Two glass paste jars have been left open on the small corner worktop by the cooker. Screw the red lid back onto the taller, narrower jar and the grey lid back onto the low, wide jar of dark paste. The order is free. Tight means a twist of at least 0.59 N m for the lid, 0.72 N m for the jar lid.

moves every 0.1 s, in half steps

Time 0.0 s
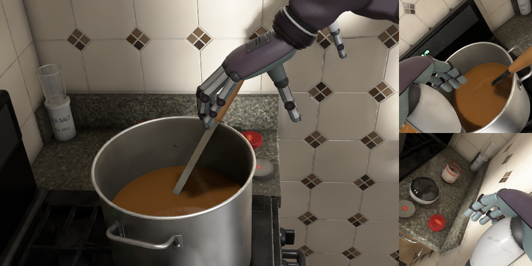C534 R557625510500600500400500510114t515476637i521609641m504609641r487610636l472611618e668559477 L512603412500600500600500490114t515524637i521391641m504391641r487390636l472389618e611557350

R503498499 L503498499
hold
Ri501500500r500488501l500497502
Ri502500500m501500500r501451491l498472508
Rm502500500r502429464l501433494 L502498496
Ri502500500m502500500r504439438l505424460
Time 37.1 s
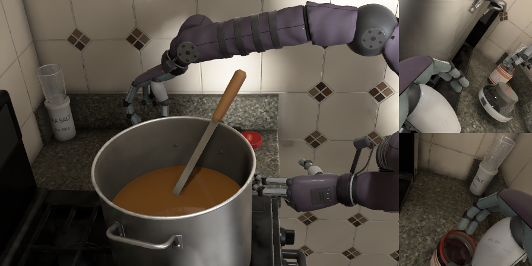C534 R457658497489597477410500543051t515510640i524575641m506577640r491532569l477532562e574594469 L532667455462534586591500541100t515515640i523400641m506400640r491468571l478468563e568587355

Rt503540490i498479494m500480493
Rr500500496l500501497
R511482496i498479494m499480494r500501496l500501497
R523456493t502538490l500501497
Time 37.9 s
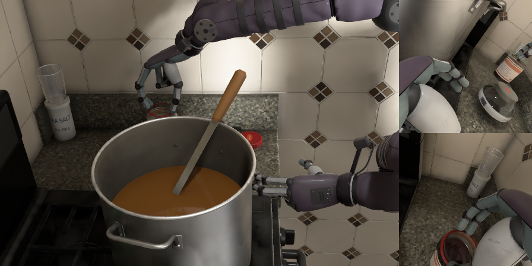C534 R466645493489597477410500543048t514512640i524574640m506577640r491534560l477534555e584581467 L532667455462534586591500541100t515515640i523400641m506400640r491468571l478468563e568587355

R594418451
R598426446
R599432445t504538489r500502499l500501499
R601436444
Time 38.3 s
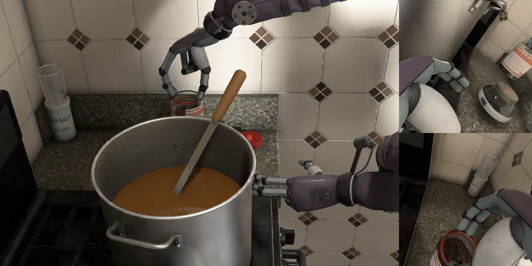C534 R484631484488597477410500544048t514512640i524574640m506577640r491535558l477535552e602566464 L532667455462534586591500541100t515515640i523400641m506400640r491468571l478468563e568587355

R607452446501496498500
R614474449501492498500
R617504457501486498500
R616530464499482497500
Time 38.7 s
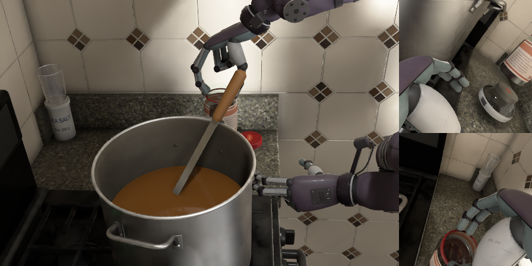C534 R503628476490597477408499539048t514512639i524574640m506577640r491536558l477536552e622558466 L532667455462534586591500541100t515515640i523400641m506400640r491468571l478468563e568587355

R611554470498480499500
R602570475500478500500
R585582478500482500500
R563590483
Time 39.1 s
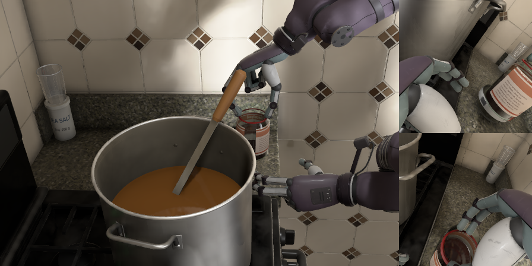C534 R518638472492597476404499529048t514512639i524574640m506577640r491536558l477536552e637557478 L532667455462534586591500541100t515515640i523400641m506400640r491468571l478468563e568587355

R539590487499494497500e493498488
R521582492
R509566495
R505550498
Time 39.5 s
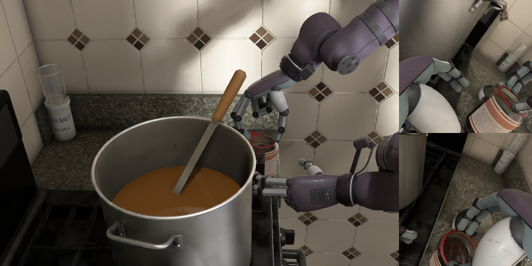C534 R523655471494597475404501527048t514512639i524574640m506577640r491536558l477536552e634557474 L532667455461534586591500541100t515515640i523400641m506400640r491468571l478468563e568587355

R504534500
hold
hold
hold
Rt505538490i497479494
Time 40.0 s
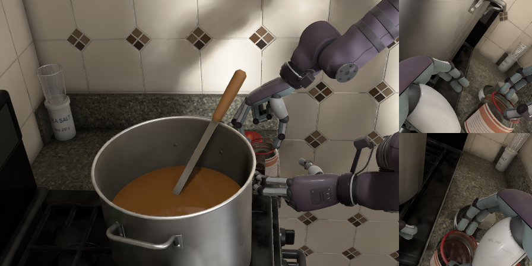C534 R523658471494597475404501527048t514512639i524574640m506577640r491536558l477536552e631557472 L532667455462534586591500541100t515515640i523400641m506400640r491468571l478468563e568587355

hold
R503500499t504529494i498484496m500484495
Rt500510499i500494499m500495499
R504498497500498500500t499499500i500501500m500501500
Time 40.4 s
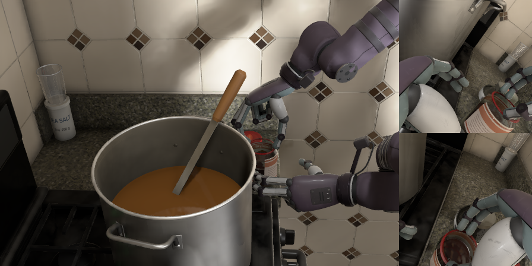C534 R523658471494597475404500527049t516511640i524575640m506577640r491536558l477536552e631557472 L532667455462534586591500541100t515515640i523400641m506400640r491468571l478468563e568587355

R504498497500496500500t499497500i500503500m500504500
R503496499500496500500t499496500i500505500m500506500
R503496499500494500500t499482499i500517500m500517500r500498505l500498504
R503492499t500479499i500518500r500498506l500498505
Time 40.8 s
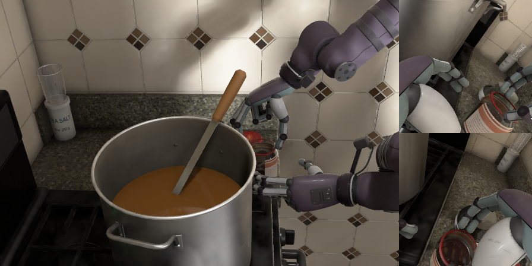C534 R523658471494597475403501525058t515507640i524579641m506582640r491536558l477536552e631557474 L532667455462534586591500541100t515515640i523400641m506400640r491468571l478468563e568587355

R503468499t500486500i500511500m500508500r500498506l500498505
R501444503502498501500t500497500r500499507l500499506 L500498500
R502438525506496501500m501498500r500498506l500498505 L494504513
R500454553512492499500l500499504 L486508529
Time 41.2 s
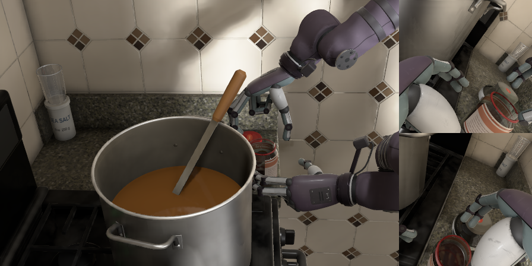C534 R523651472494597476403500522087t515491639i524593641m506593640r491533568l477533560e635557478 L531667456462534586591500541100t515515640i523400641m506400640r491468571l478468563e567588356

R499492577514490498500r500499502 L477514544
R497528591517488497500 L470518554
R495548597520486496500 L470518554
R490550601521486497500 L472516551
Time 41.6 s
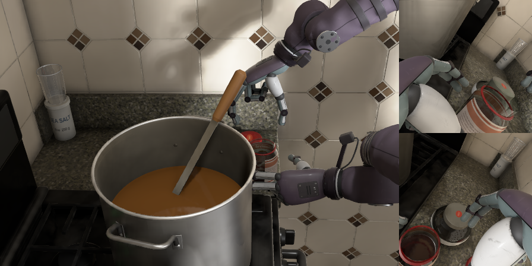C534 R523652485497599484401500517087t515491639i524593641m507593640r491532570l477532562e631558478 L527669463462534586591500541100t515515640i523400641m506401640r491468571l478468563e564593362

R487548598523486498500 L478512543
R487546593523486498500 L482510534
R489550575519488498500i499499500
R492552556 L498502508
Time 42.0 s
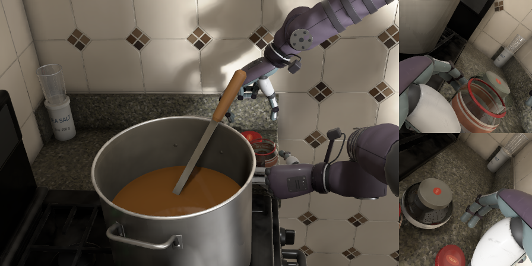C534 R520661503500600496400500508087t515491639i524593641m507593640r491532570l477532562e621561479 L523672471462534586591500541100t515515640i523400641m506401640r491468571l478468563e562596367

R496552531 L500498500
R500546515
R503530504502500501500
hold
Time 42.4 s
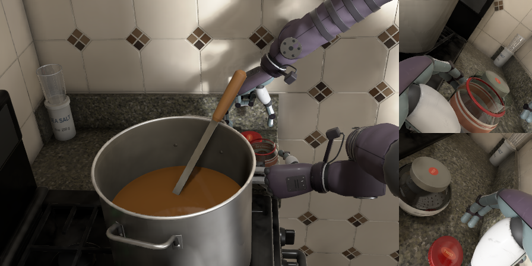C534 R520671509501600500400501506086t515491639i523592641m507593640r491532570l477532562e616564481 L523672471462534586591500541100t515515640i523400641m506401640r491468571l478468563e562597367

hold
hold
R503524499 Lt500495500i500505500m501505500
R503548499
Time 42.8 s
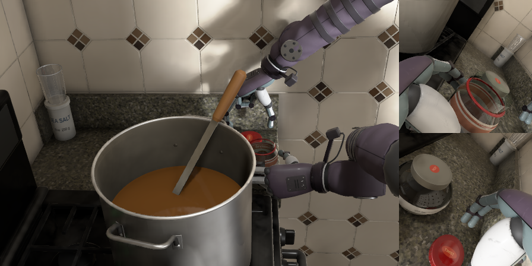C534 R520671509500600500400500506086t515491639i523592641m507593640r491532570l477532562e615564481 L523672471462534586591500541100t515515640i523400641m506401640r491468571l478468563e562597367

R505562498 Lt500495500i500505500m500505500
R503554499 Lt500496500i500505500m500505500
R504536497 Lt500496500i500505500m500505500
Lt500496500i500505500m500505500
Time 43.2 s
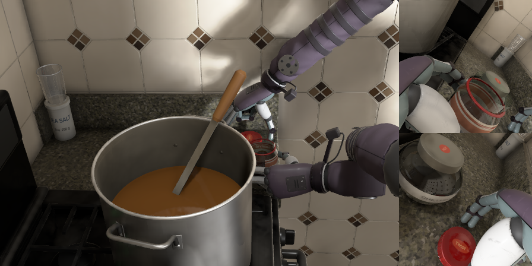C534 R520682509501600500400501506086t515491639i523592641m507593640r491532570l477532562e610567483 L523672471462535586591500541084t516507640i523408641m506409640r491468571l478468563e562597367

Lt499496500i500505500m500505500
Lt499496500i500505500m500505500
Lt500496500i500505500m500505500
Lt500496500i500505500m500505500
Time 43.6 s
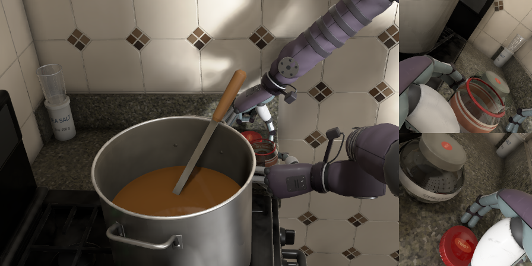C534 R520683509500600500400500506086t515491639i523592641m507593640r491532570l477532562e610567483 L523672471462534586591500541073t515503640i523414641m506415640r491468571l478468563e562597367

Lt500496500i500505500m500505500
Lt500496500i500505500m500499500
Lt500496500i500505500m500499500
Rt500506500i500495500m500495500 Lt500494500i500503499m500504499r500500499
Lt501478499i499511498m500513497r500500497l500500497
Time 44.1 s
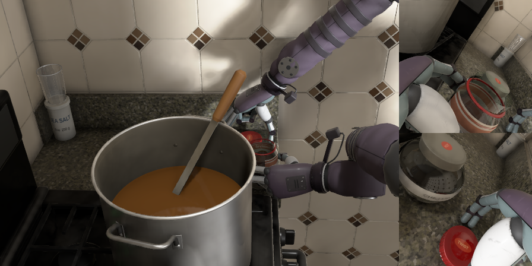C534 R520683509500600500400500506086t515491639i523592641m507592640r491532570l477532562e610567483 L523672471462534586591500541067t515499640i524418641m506415641r491468571l478468563e562597367

Rt500506500m500495500 Lt502464495i498519496m499520495r500500496
Rt500505500i500495500m500495500 Lt502460494i498521496m499521495r500500496l500500497
Rt500504500i500495500m500495500 Lt502459493i498522496m499522495r500500496l500500497
Rt500504500i500495500m500495500 Lr500499496l500499497
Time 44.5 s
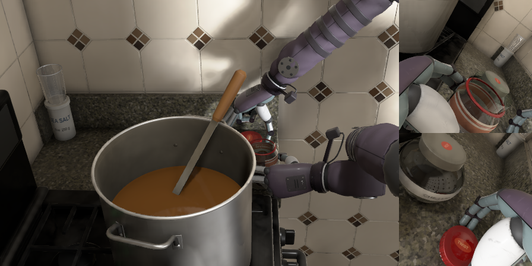C534 R520682509500600500400500506069t515500639i523584641m507584641r491532570l477532562e610567483 L523672471462534586591500541063t515497640i523420640m506418640r491468566l478468559e562597367

Rt500504500i500495500m500495500 Li498522495l500499497
Ri500495500m500495500 Lm500522494r500499497l500499497
Rt500503500i500495500m500495500 Lr500499497l500499497
Rt500503500i500495500m500495500
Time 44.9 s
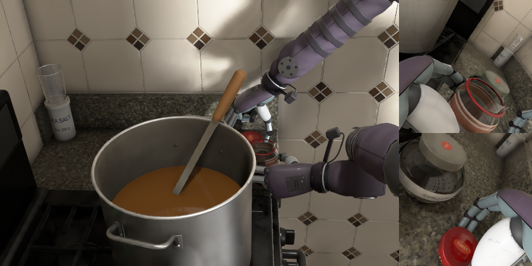C534 R520682509500600500400500506061t515503639i523579641m507580641r491532570l477532562e610567483 L523672471462535586591500541063t515496640i523420641m506418640r491467562l478467556e562597367

Rt500498500i500495500m499500500 Lr500499497l499499498
Rt500501500i500499500m500499500
Rt500507500i500498499m500497499r500500499
Rt501514500i500496499m500494499r500500496l500501497 Lr500498499l500498499
Rt501515500i500493499m500492498
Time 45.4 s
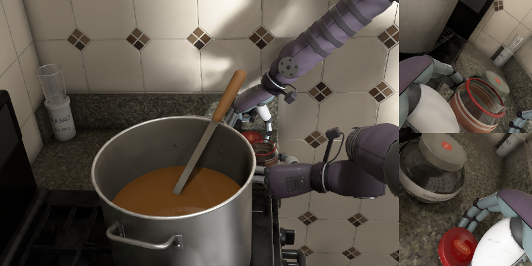C534 R520682509500600500400500506058t515504640i524577641m506578641r491532569l477532562e610567483 L523672471462535586591500541063t515497640i523420641m506418640r491466558l477466553e562597367

Rt500514499i499493499r500500496
R501480498t500515499i499491499m500490498r500501496l500501497
R501450498
R501414498r500501497l500501497
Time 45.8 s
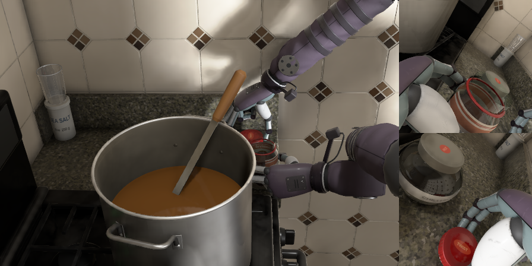C534 R520680509501600500400501506057t515505640i524576641m506577641r491533563l477534557e612566483 L523672471462535586591500541063t515497640i523420641m506418640r491464558l477464552e562597367

R502388496m500491498r500501497l500501497
R500380491500498500500
R496382480500496500500i499494499r500501497l500501497
R492402470500486500500
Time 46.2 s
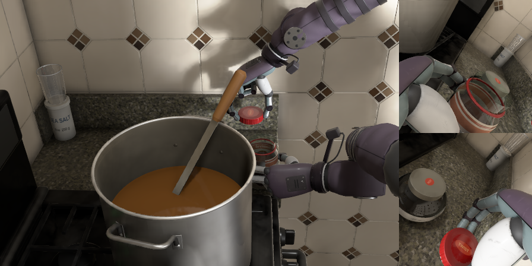C534 R520661508500600500400500505056t515505640i524575641m506577641r491534560l477535554e621561480 L523672471462535586591500541063t515497640i523420641m506418640r491464558l477464552e562597367

R489430462501474498500r500502498l500501498
R488456455500462500500
R487474448500458500500
R485480442500456500500
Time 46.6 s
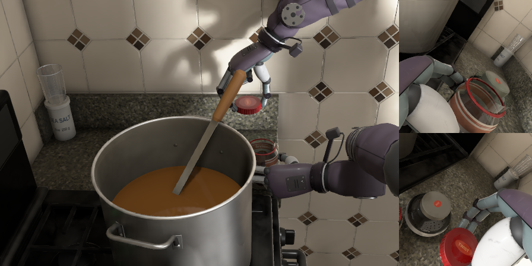C534 R517651501500600500401500487056t515505640i524575641m506577641r491536558l477536552e624561481 L523672471462535586591500541063t515497640i523420641m506418640r491464558l477464552e562597367

R483484437500456500500
R485486438500456500500
R488486441498456499500
R492488446498456499500
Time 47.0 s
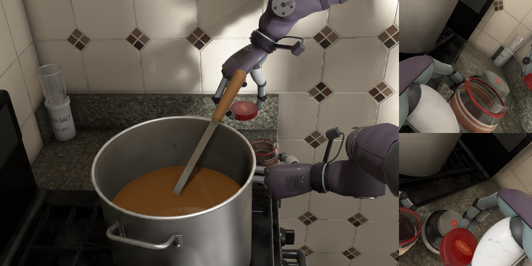C534 R514649491500600501408501461056t515505640i524575641m506577641r491536558l477536552e620562482 L523672471462535586591500541063t515497640i523420641m506418640r491464558l477464552e562597367

R497490450497456501500
R504490453499456502500
R510490456500456500500
R513490458500456500500
